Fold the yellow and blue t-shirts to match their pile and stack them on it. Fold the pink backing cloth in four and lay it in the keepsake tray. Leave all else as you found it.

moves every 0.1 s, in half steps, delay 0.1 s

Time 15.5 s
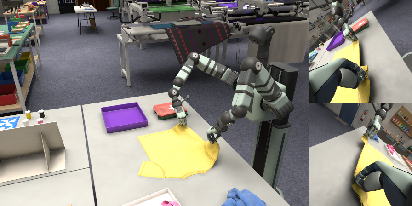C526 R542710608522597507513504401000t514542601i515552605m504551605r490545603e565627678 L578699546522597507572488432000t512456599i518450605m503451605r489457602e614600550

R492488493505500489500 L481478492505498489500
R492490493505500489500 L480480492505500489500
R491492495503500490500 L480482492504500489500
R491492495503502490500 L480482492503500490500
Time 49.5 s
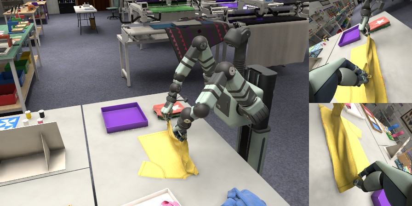C526 R518700604511599510426515435000t513534604i515546605m506538553r491536547e567590631 L535683531531595510571484431000t513467606i519457606m503458607r490462602e581599536

R521490506504496495500 L538492514495500509500
R521496506 L536498513498500506500
R521500506503500497500 L534502512
R519502506503500497500 L532508512
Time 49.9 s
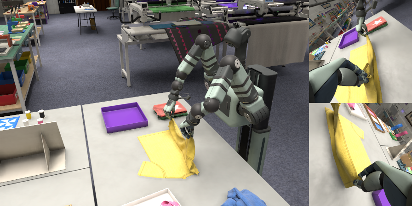C526 R523698606514598512428518434000t513534604i515546605m506538553r491536547e571588632 L543682534525596508572487432000t513467606i519457606m503458607r490462602e586594543

R519504506503500497500 L531512509
R519508506503500497500 L529514509
R521510506503500497500 L529518509
R521514506503500497500 L529522509
